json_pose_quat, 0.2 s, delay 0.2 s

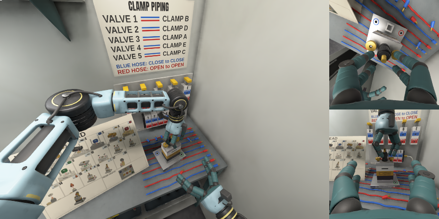R 357 -65 1011, 77 64 7, 64 -77 0, 112, tips 19 -66 131, 19 66 131, -19 66 131, -19 -66 131. L 473 19 1027, -3 -2 -100, 88 -47 -1, 40, tips 19 28 131, 19 -28 131, -19 -27 131, -19 28 131. Base. Camera 138 13 1474, 77 12 -62, 16 -99 0
{"right": {"position": [0.357, -0.065, 1.011], "rotation": [0.250, -0.642, -0.233, -0.687], "gripper": 0.112, "thumb": [0.019, -0.066, 0.131], "index": [0.019, 0.066, 0.131], "middle": [-0.019, 0.066, 0.131], "ring": [-0.019, -0.066, 0.131]}, "left": {"position": [0.473, 0.019, 1.027], "rotation": [0.004, 0.858, 0.514, -0.017], "gripper": 0.040, "thumb": [0.019, 0.028, 0.131], "index": [0.019, -0.028, 0.131], "middle": [-0.019, -0.027, 0.131], "ring": [-0.019, 0.028, 0.131]}, "base": [0.000, 0.000, 0.000]}

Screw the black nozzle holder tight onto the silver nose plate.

{"left": {"position": [0.492, 0.018, 1.026], "rotation": [-0.002, 0.492, 0.871, -0.009], "gripper": 0.039}}
